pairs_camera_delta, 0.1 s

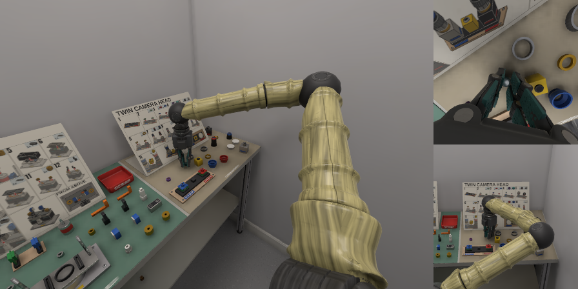R -144 77 772, 1 86 51, 100 -4 5, 15. Base. Head -41 31. Camera 492, 0 -86 -51

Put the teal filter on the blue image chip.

position x=+0 y=-21 z=-21 rotation rx=+0.0 ry=-2.0 rz=-1.2 grip=-6 | base forward=+0 left=+0 turn_left=+0.0 | head pan=+0.1 tilt=+0.0
